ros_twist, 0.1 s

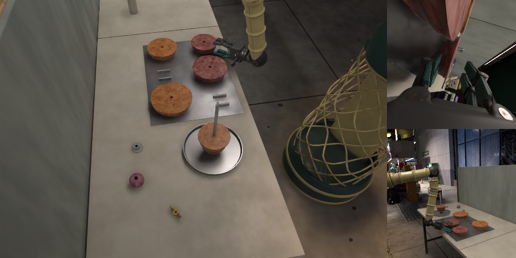R 543 -628 60, 42 -89 -17, 7 -16 99, 54. Base. Camera 1226 327 966, -28 -50 -82, -87 49 0

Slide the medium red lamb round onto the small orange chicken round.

twist: {linear: {x: 0.012, y: -0.045, z: -0.056}, angular: {x: 0.00, y: 0.00, z: 0.00}}
gripper: {position: 0.054}
cmd_vel: {linear: {x: 0.000, y: 0.000}, angular: {z: 0.00}}
